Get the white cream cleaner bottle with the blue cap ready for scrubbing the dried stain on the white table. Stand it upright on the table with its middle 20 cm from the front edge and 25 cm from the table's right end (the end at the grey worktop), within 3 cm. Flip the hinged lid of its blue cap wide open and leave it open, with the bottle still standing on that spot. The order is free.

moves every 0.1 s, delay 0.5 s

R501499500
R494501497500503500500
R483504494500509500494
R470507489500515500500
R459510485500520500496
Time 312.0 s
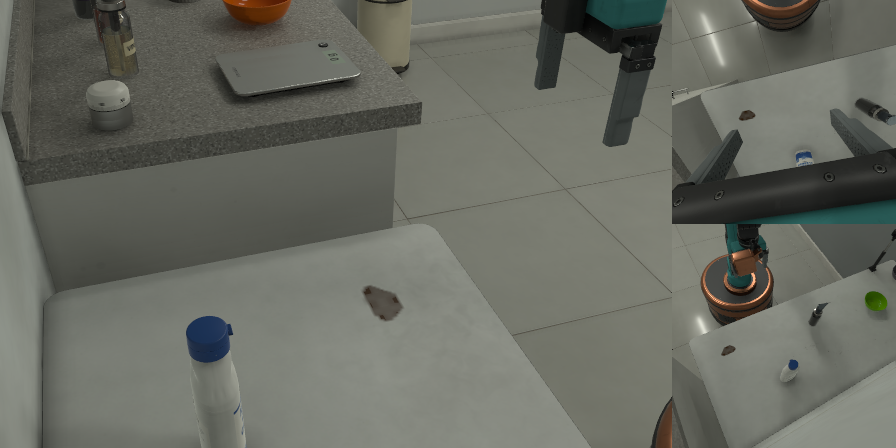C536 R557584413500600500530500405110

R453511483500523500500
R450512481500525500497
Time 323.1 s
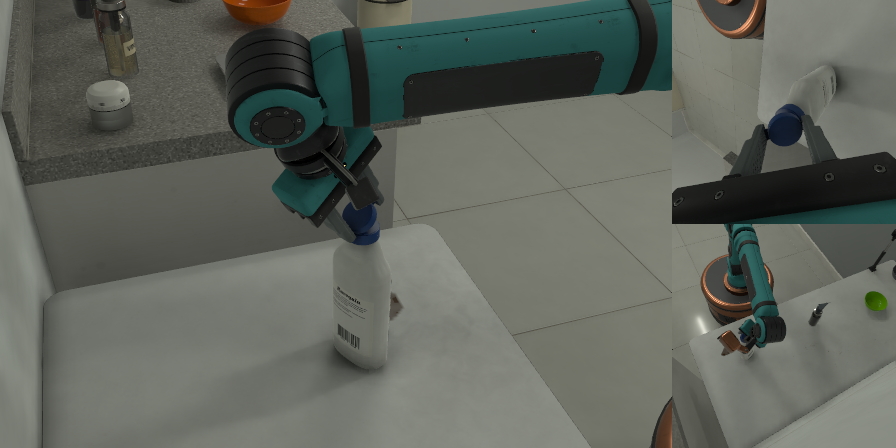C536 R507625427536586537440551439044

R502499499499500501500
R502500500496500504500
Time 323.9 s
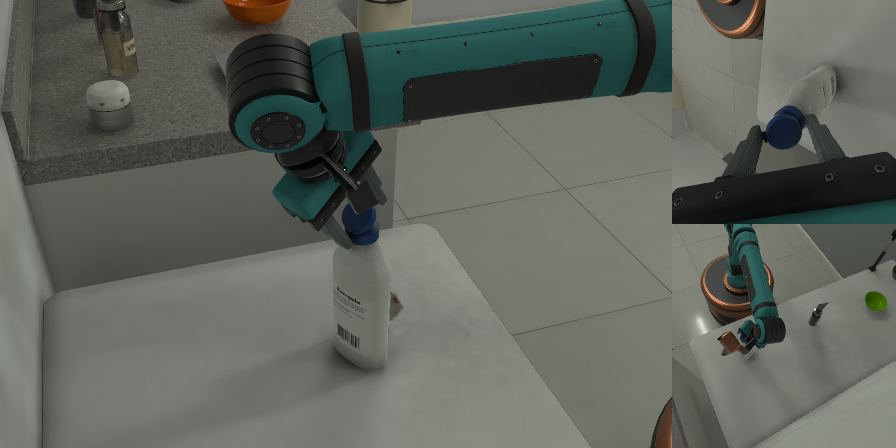C536 R507626427536586536439551439055

R489481487482500517500
R488480486486500513500
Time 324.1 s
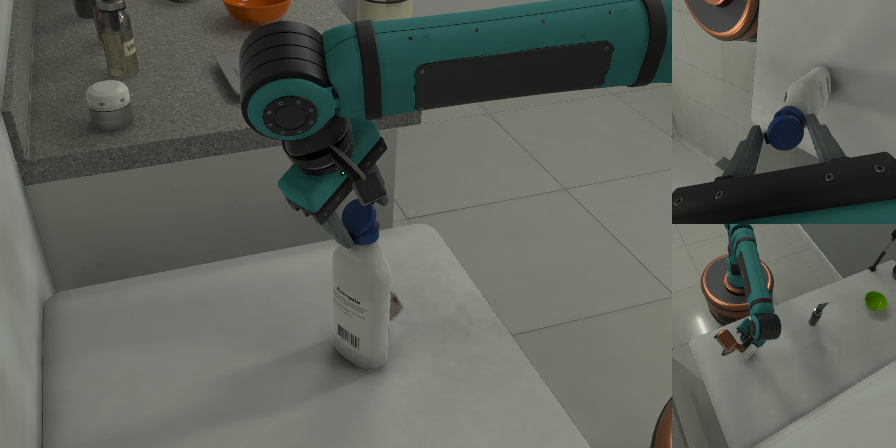C536 R507627428530590530437543436055

R486481484
R485487483
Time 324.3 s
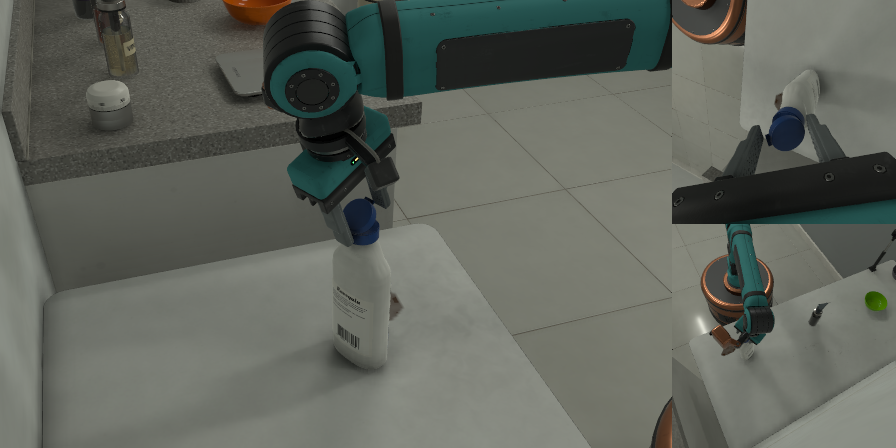C536 R507627427522595521433530432055

R485493483
R487498484
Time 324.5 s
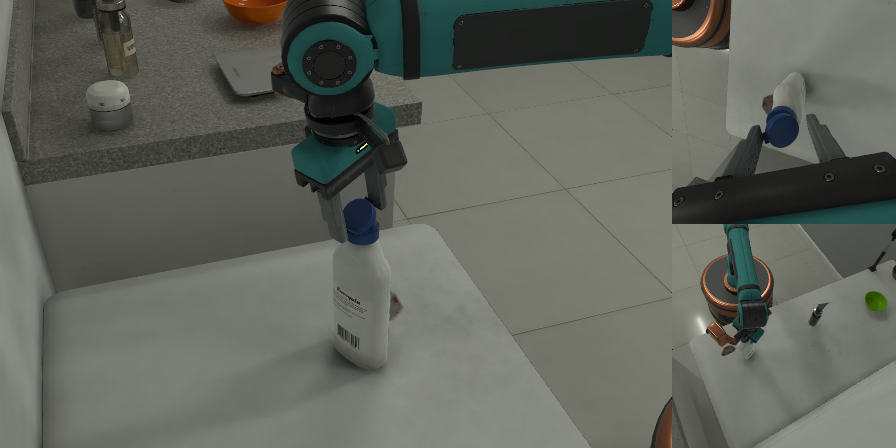C536 R505625425512599512431517430055

R489502485
R490504487
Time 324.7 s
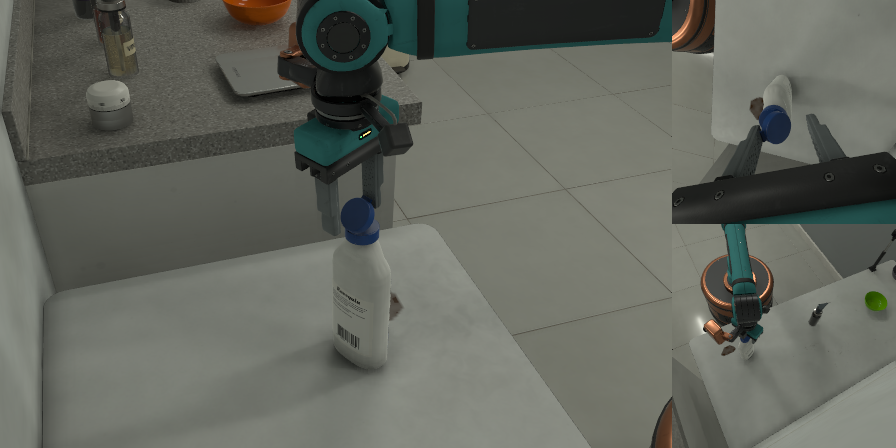C536 R503622424504600503430505429055

R491506489
R493508491
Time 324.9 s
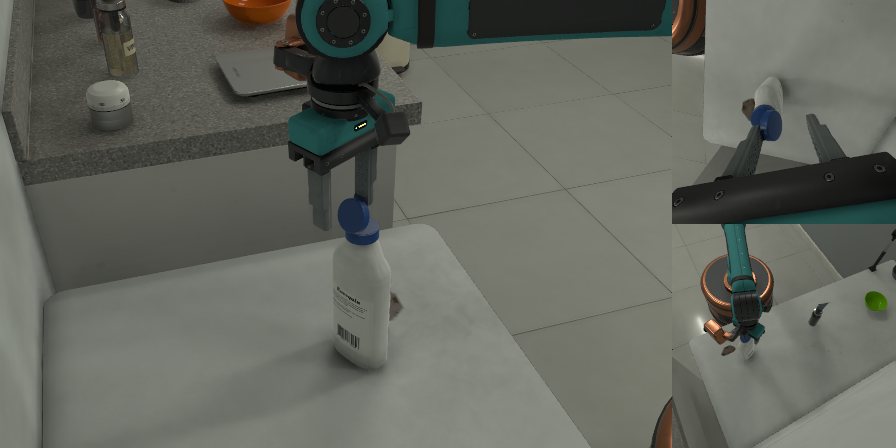C536 R500619420501600500430501429055

R495508493
R498505495
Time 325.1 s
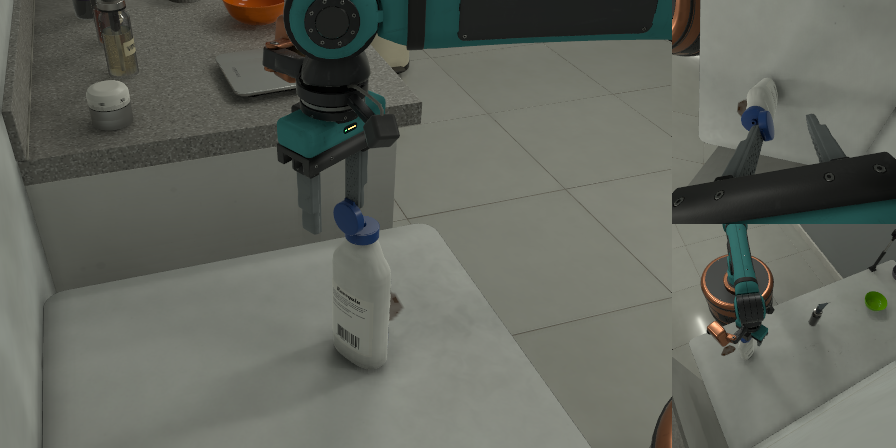C536 R498619418501600500430501429055

hold
hold
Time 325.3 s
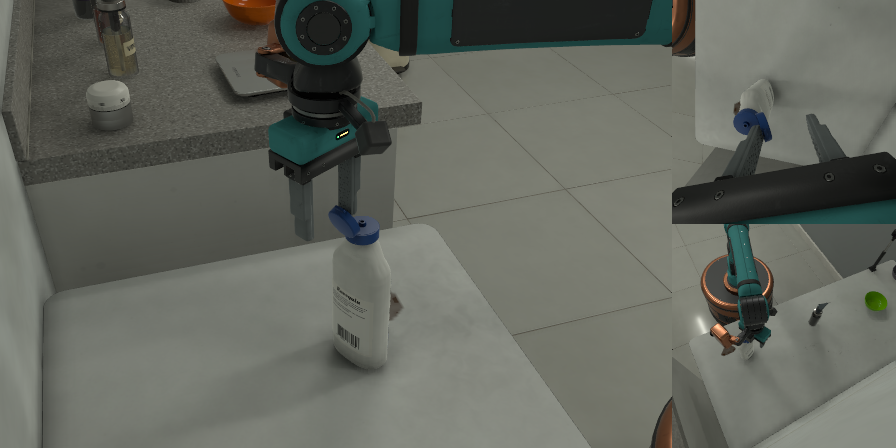C536 R496620416501600500430501429055

hold
R501488499
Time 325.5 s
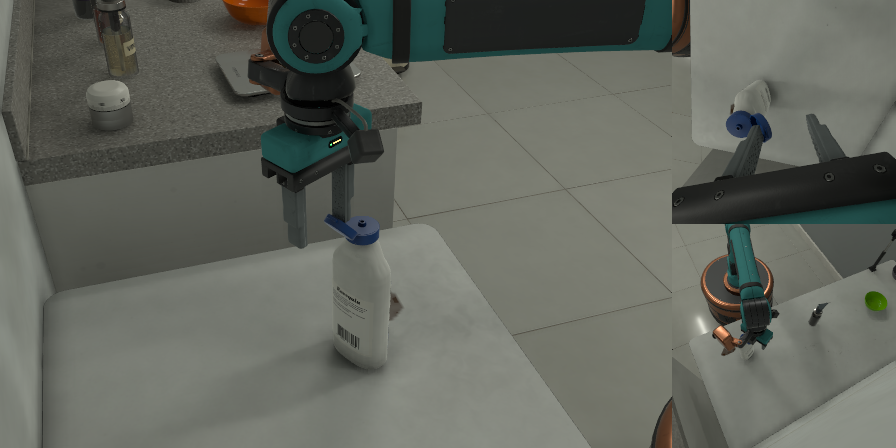C536 R494622415501600500430501429055

R502476500500500501507
R508460500
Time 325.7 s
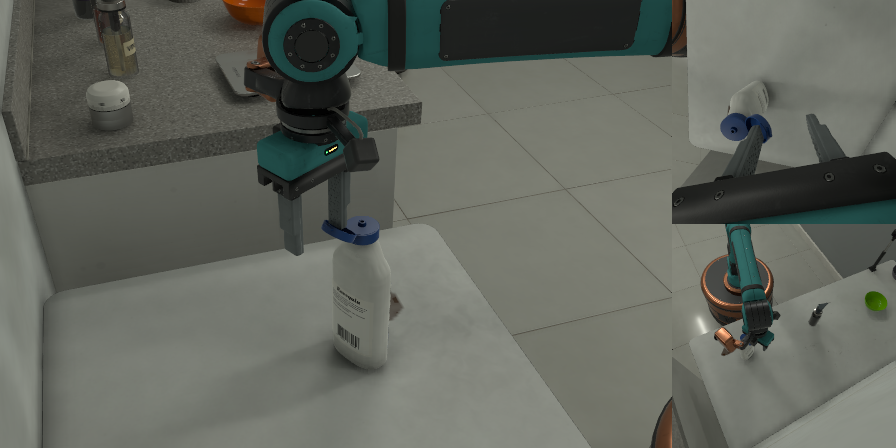C536 R494623414501600500430500429055

R515450501500500501512
R524445501
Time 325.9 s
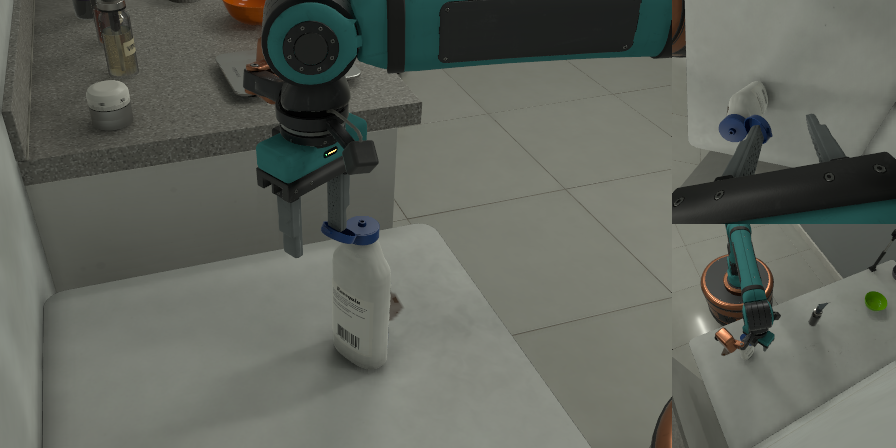C536 R494623414501600500430500429055

R530447502500500500507
R530455502
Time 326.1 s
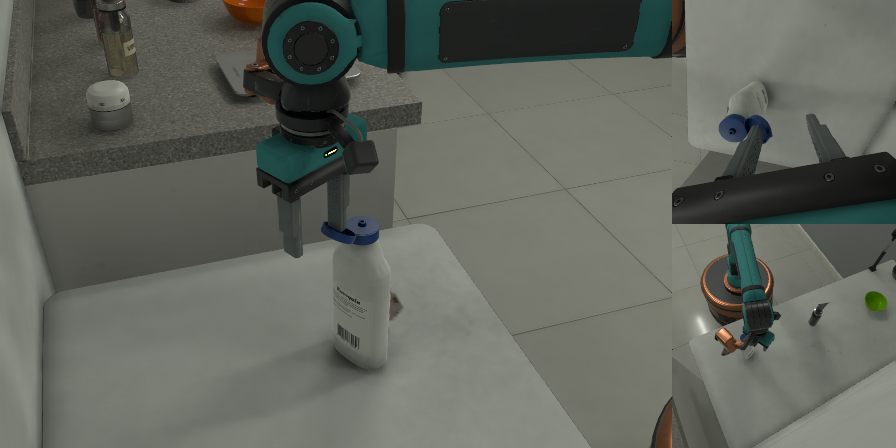C536 R494622414501600500430500429055

R527463502
R518476501
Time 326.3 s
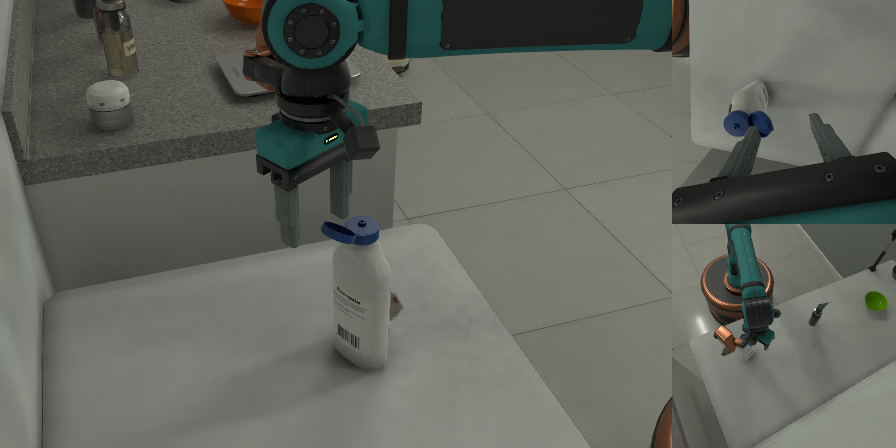C536 R495615414500600500430500429071

R510488500
hold
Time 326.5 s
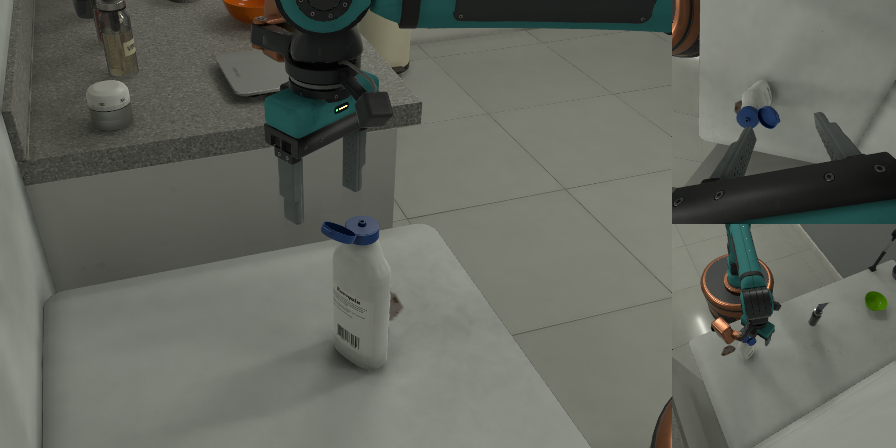C536 R498607414500600500430500429081

hold
hold
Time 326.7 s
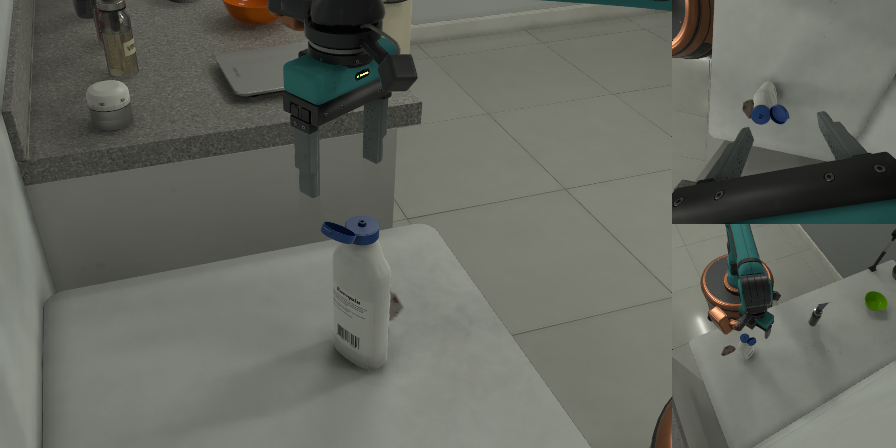C536 R502601414500600500430500429081

hold
hold
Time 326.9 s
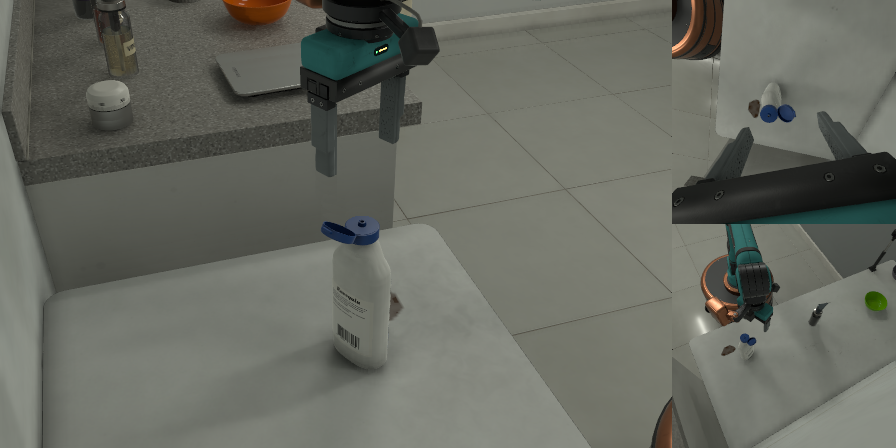C536 R506596415500600500430500429081

hold
hold
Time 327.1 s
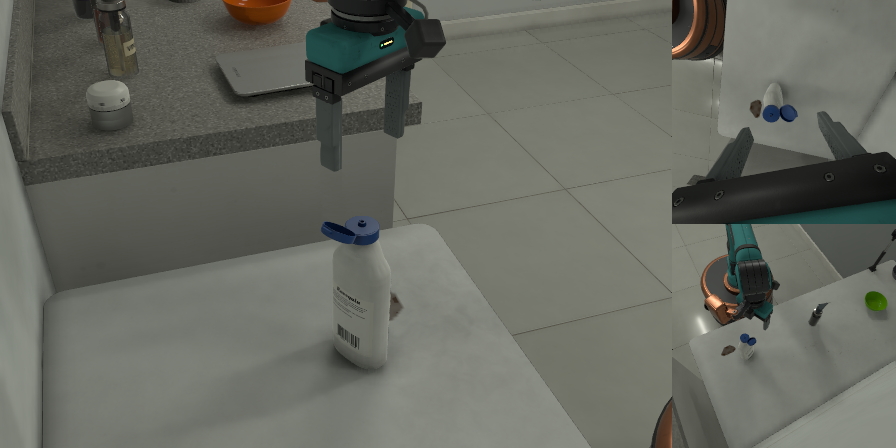C536 R506595415500600500430500429081

hold
hold
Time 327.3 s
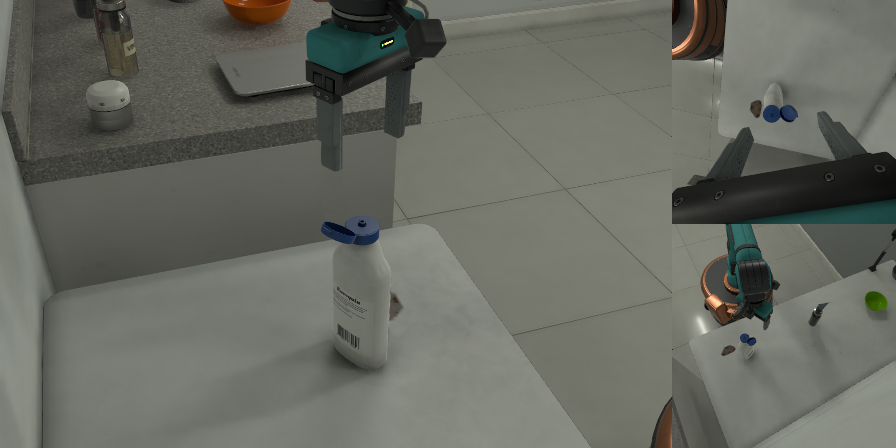C536 R506595415500600500430500429081

hold
hold
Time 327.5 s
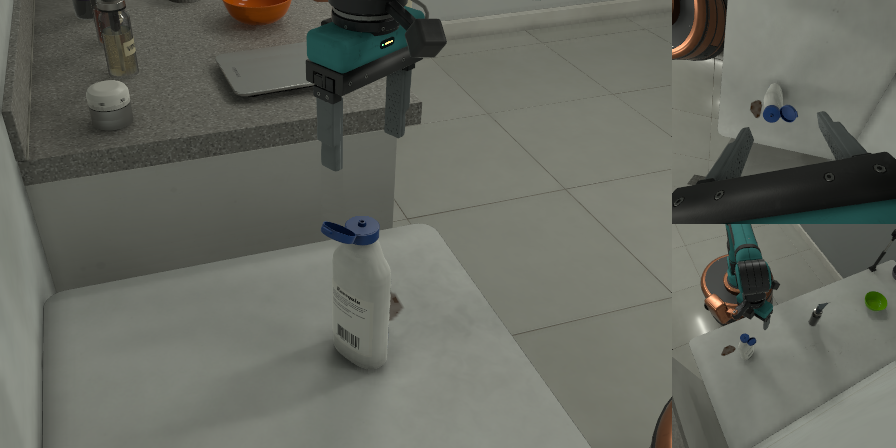C536 R506595415500600500430500429081

hold
hold
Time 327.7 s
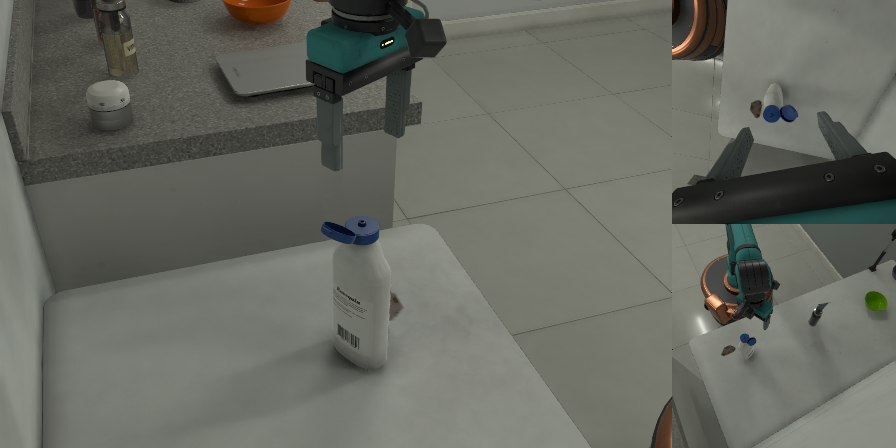C536 R506595415500600500430500429081

done
